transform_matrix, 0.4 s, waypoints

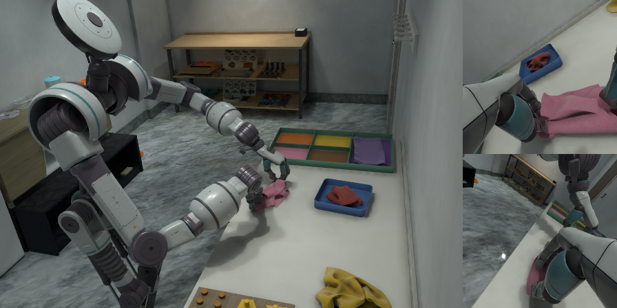R 565 160 24, 1 11 -99, 8 99 11, 30, tips 21 34 153, 30 84 155, 6 84 155. L 642 336 42, 8 -1 -100, -99 9 -8, 0, tips 22 -54 150, 29 -73 154, 6 -72 152. Base. Camera 842 -1306 1024, -21 87 -45, 98 20 -7
right matrix: -0.997 0.077 0.007 0.565 0.077 0.990 0.115 0.160 0.002 0.115 -0.993 0.024; gripper: 0.030; thumb: 0.021 0.034 0.153; index: 0.030 0.084 0.155; middle: 0.006 0.084 0.155
left matrix: -0.087 -0.993 0.083 0.642 -0.996 0.087 -0.009 0.336 0.001 -0.084 -0.997 0.042; gripper: 0.000; thumb: 0.022 -0.054 0.150; index: 0.029 -0.073 0.154; middle: 0.006 -0.072 0.152
base: 0.000 0.000 0.000

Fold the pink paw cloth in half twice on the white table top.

right matrix: -0.992 0.130 -0.003 0.565 0.130 0.992 -0.006 0.160 0.002 -0.007 -1.000 0.019; gripper: 0.035; thumb: 0.021 0.029 0.154
left matrix: -0.088 -0.993 0.083 0.643 -0.996 0.088 -0.008 0.336 0.001 -0.084 -0.996 0.042; thumb: 0.025 -0.074 0.141; index: 0.030 -0.054 0.147; middle: 0.006 -0.066 0.150
